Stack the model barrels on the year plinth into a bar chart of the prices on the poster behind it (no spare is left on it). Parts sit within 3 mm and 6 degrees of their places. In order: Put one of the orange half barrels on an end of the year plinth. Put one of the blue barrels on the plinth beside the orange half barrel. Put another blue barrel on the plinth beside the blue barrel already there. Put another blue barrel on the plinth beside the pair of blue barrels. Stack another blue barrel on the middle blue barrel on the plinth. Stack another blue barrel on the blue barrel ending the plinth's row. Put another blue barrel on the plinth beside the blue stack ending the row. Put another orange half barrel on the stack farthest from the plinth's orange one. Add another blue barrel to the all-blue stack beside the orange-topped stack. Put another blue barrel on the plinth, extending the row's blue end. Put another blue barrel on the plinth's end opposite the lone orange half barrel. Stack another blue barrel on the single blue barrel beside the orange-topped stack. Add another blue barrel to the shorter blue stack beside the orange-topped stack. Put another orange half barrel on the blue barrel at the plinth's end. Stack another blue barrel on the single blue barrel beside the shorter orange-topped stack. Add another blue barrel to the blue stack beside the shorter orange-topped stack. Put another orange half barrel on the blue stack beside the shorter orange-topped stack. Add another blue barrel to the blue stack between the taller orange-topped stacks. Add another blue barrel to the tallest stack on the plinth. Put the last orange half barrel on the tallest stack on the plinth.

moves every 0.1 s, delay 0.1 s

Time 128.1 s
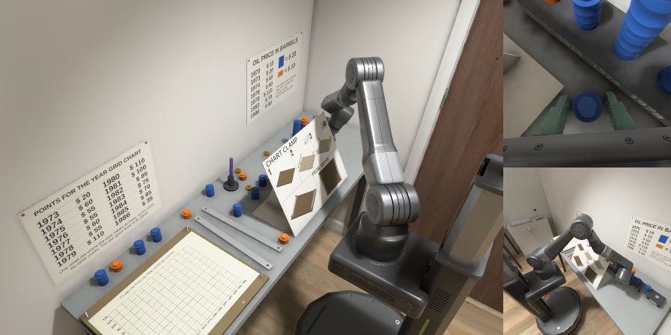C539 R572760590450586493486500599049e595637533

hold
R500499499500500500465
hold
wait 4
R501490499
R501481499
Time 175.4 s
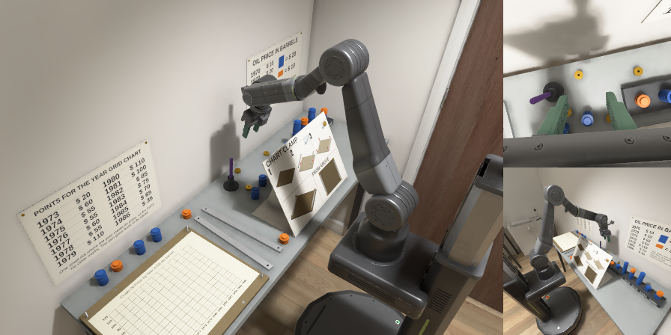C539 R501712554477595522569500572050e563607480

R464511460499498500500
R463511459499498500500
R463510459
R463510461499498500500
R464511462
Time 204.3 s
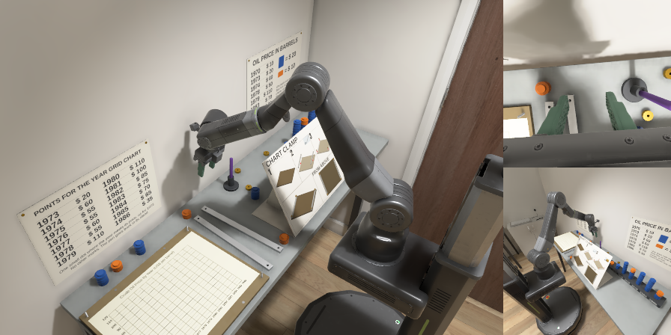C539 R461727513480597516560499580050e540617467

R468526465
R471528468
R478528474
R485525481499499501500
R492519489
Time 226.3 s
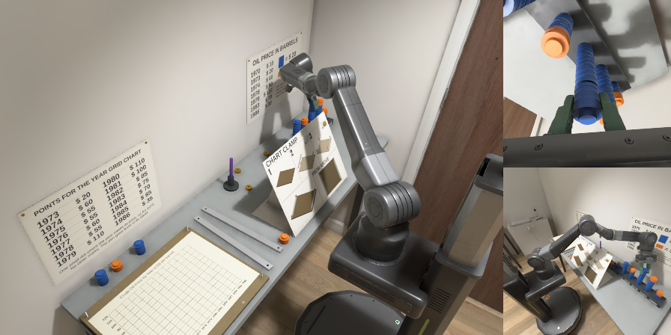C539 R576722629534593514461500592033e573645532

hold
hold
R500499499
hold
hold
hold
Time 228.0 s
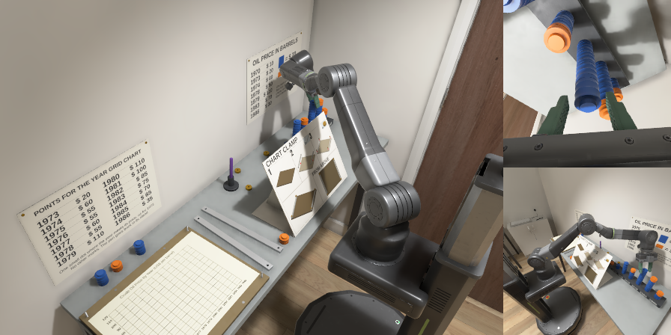C539 R576717628534593515461500592050e574642531

R475482475499504503500
R468488465499506504500
R464493459499507504500
R461497458499507504500
R460500459498507504500
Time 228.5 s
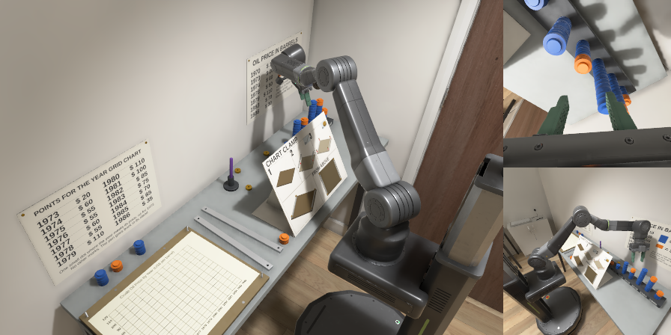C539 R562709613530595510469500595050e569632521

R460501460498507504500
R461501460499507504500
R461501460499507505500
R462502459499507505500
R462503458499507504500
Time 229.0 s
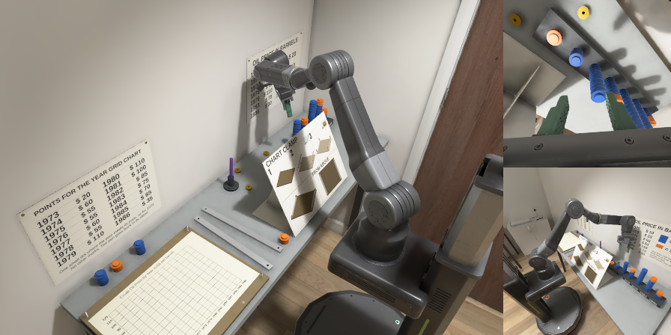C539 R541710591524597504482500598050e563624509

R461502458499507504500
R461502459499507505500
R462503459500507505500
R462505458500507505500
R461505458500507505500
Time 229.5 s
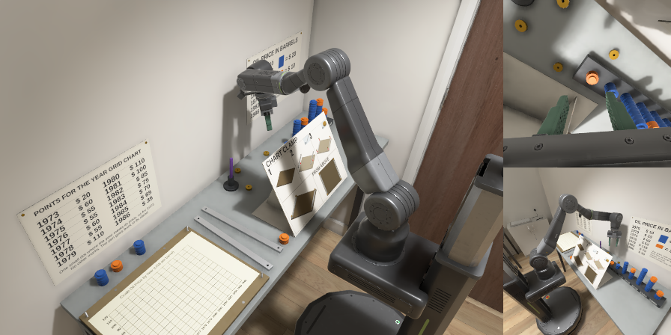C539 R520712569516599501495500600050e557618496

R461505459499507504500
R460505459499506504500
R461506459500506504500
R461507458501507505500
R461508459501507505500
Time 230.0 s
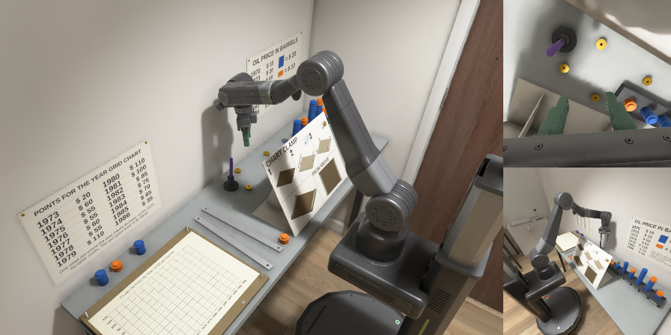C539 R499715546509600499508500600050e550616485

R461508459500507505500
R461508459500507505500
R461507460501506504500
R462508461501506504500
R462509462500507505500
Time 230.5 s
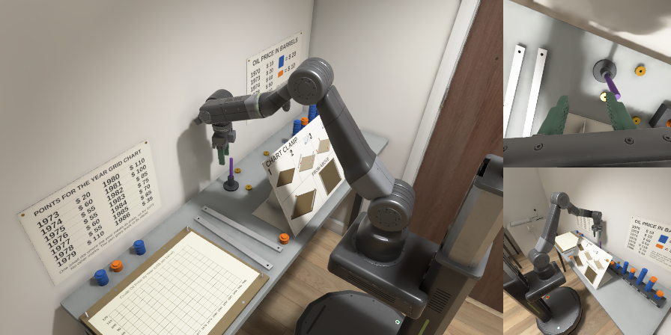C539 R477720523501600500521500598050e542617474

R463509463501507505500
R464510462501507505500
R464512461501507505500
R464513461501507504500
R464512461501506504500
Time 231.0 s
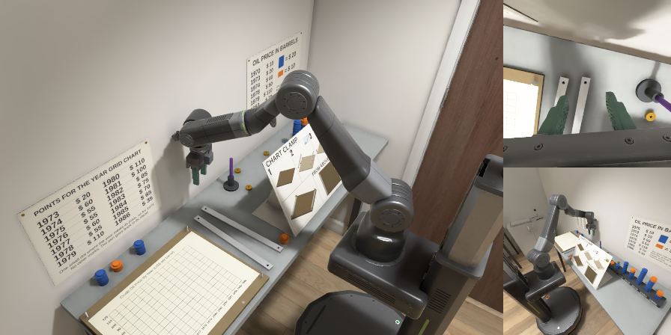C539 R457726502493600503534500594050e533622464

R463512462502506505500
R462511462502507505500
R462511463502507504500
R463511463502507504500
R465511463502506504500
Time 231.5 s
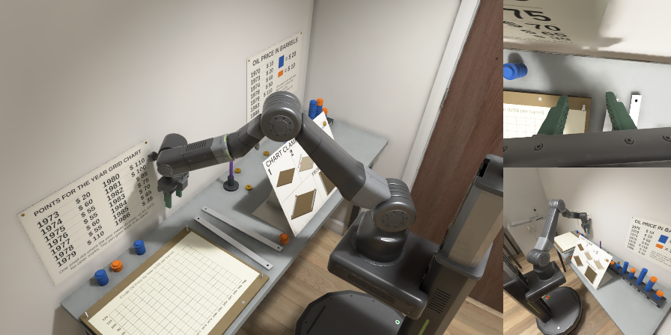C539 R436733480486599507546500589050e522632452

R466511463502506504500
R466513464502507505500
R468514466502506504500
R473515471502505503500
R481514478501504503500
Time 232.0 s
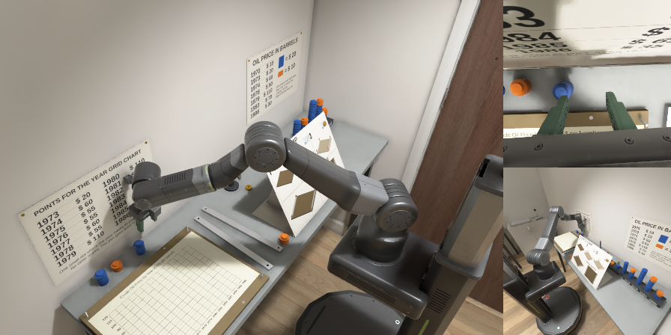C539 R417740460481597513557500582050e512647440

R489512487
R495508494
R499504498500500501500
hold
hold
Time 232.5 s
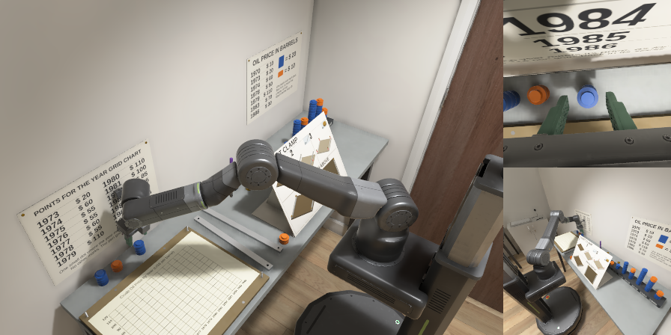C539 R411746453479597515560500580050e508655436

hold
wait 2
R502499502
hold
R502498502
hold
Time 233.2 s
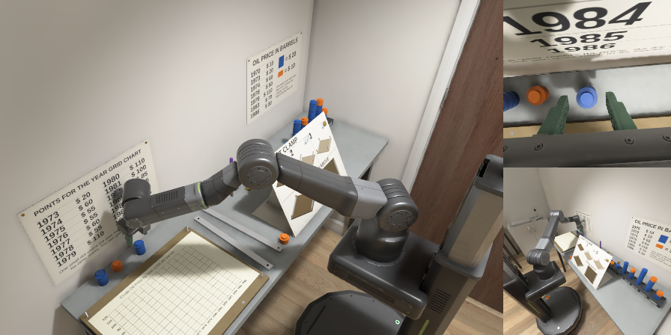C539 R411746453479597515560500580050e508655436

hold
R501501500
R501509500
R501517500501500500500
R500522500
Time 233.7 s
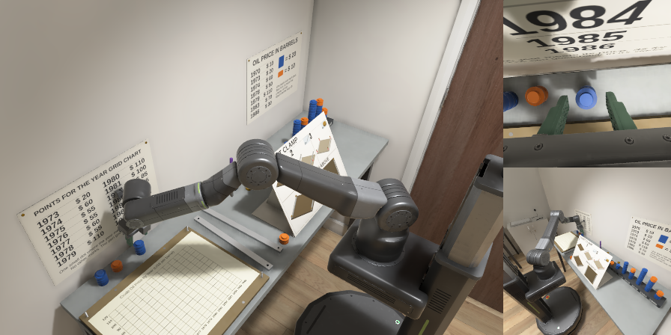C539 R411748453479597515560500580050e508656436

R500523500
R501520501
R501514501
R501507500
R501503499
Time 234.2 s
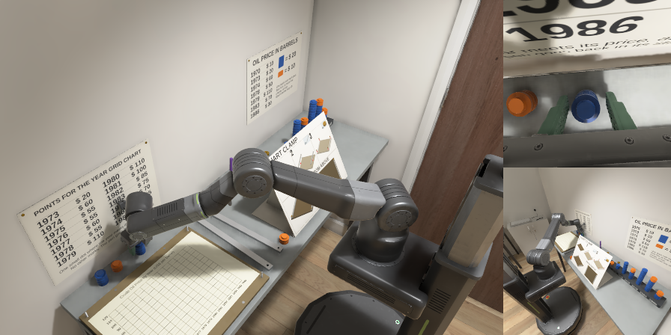C539 R411759453479596516560500580050e505662436

hold
hold
R501498500500500500460
R501498500500500500460
R501499500500500500460
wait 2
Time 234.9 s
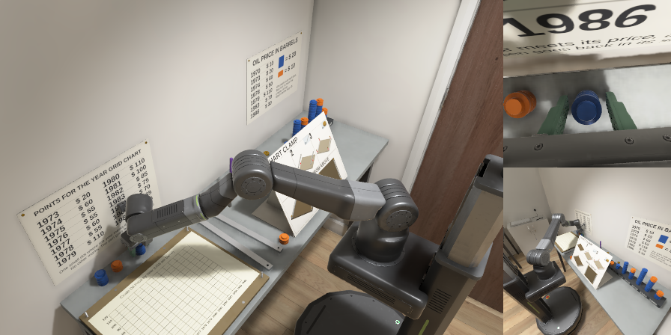C539 R410760453479596516560500580050e505663435

R501499501500500500467
R501499501
hold
hold
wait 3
R502489500499500501500
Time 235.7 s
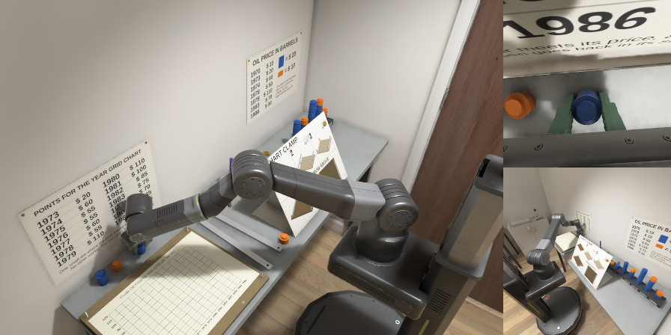C539 R410760453479597516560500580033e505663436

R503479500
R507470505
R512468511
R521467520
R530470528
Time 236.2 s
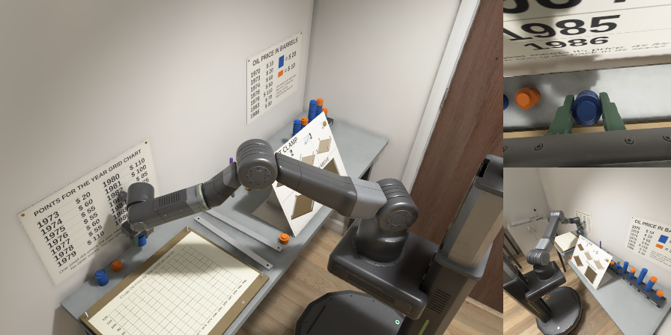C539 R413749456478596515560501580033e509654437

R535473534
R536477536
R536481537
R537485537
R538486539
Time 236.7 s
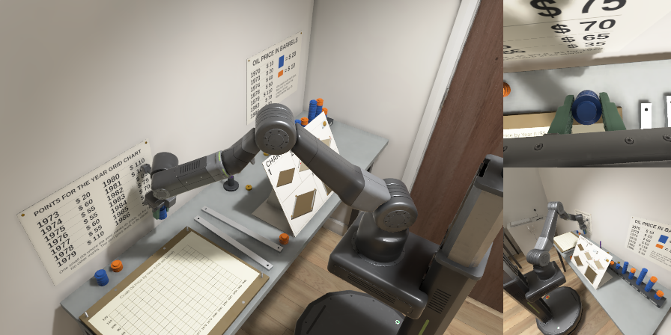C539 R430736474478596515560501580033e521633447

R540485541
R540485541
R540486539
R539485538
R538483539
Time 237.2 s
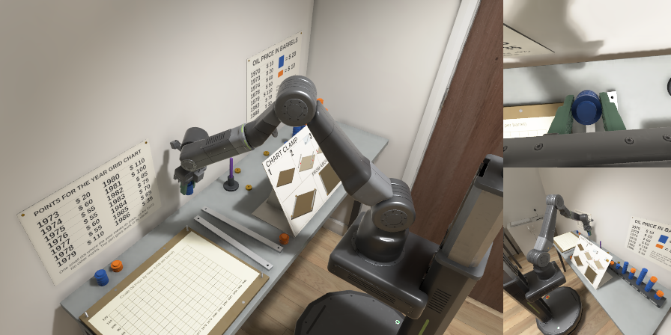C539 R451729496478596515560501580033e534620458

R539483540
R539485540
R539485539
R539485538
R538487538
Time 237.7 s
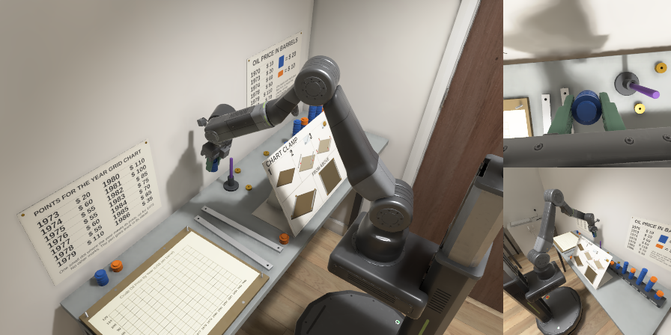C539 R471721518478596515560501580033e547612468

R538489538
R539488539
R539487538
R540488538
R540489539
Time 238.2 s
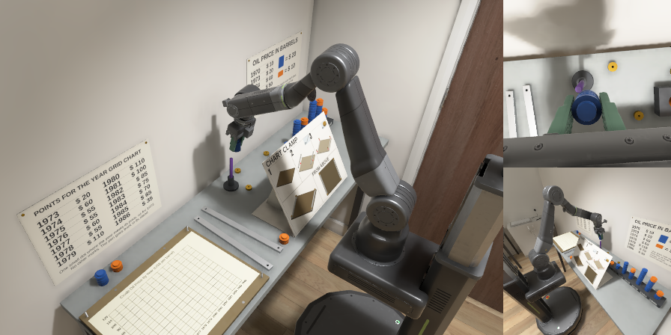C539 R492714540478596515560501580033e559607476

R539488540
R539488540
R539488539
R539488540
R539489539
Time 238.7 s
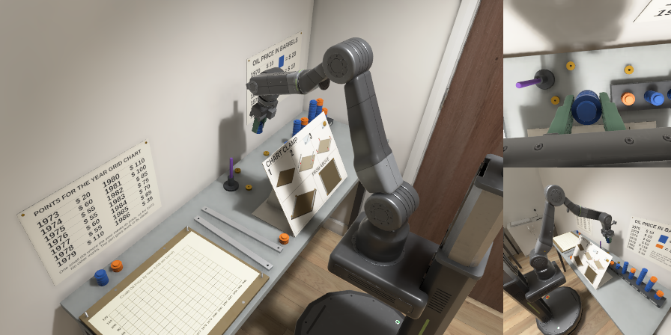C539 R512708563478596515559501580033e568606485

R539491538
R539491537
R538490537
R537491536
R536493536
